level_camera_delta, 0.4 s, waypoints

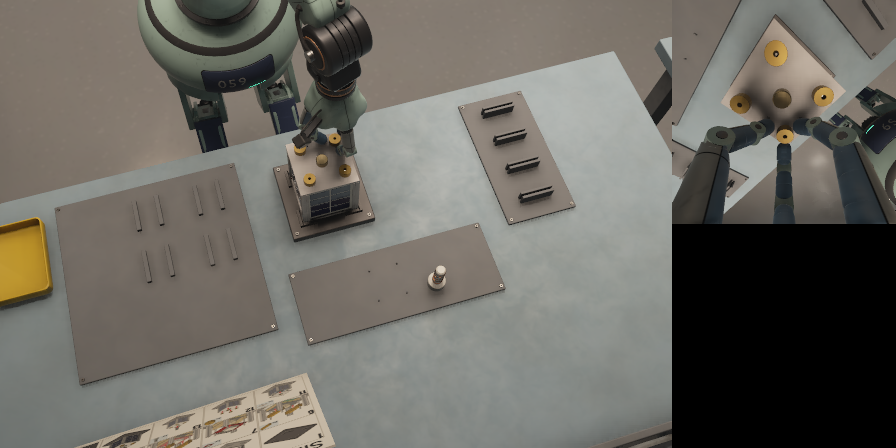R 0 1002 608, -1 100 0, -44 -1 90, 25, tips 0 -21 146, 18 10 147, -17 10 146. Base. Camera 1136, 0 91 41, 100 0 0

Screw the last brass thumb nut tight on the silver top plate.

R500501500500500500492t500504500i495498500m504498500 B500500500
